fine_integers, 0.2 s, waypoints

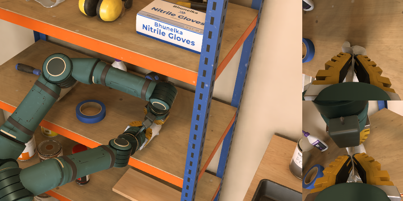R 380 535 1045, -10 94 -32, 94 -2 -34, 2. L 381 616 1042, -32 39 -86, 93 -2 -36, 2. Camera 859 -380 2006, -35 70 -63, 88 47 4
38044,53495,104533,-15638,-12010,-7356,188,38135,61646,104214,-19326,-17584,-342,174

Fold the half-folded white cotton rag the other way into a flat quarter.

40911,53453,101633,-15650,-11834,-7211,231,40964,61642,101211,-19202,-17448,-222,188
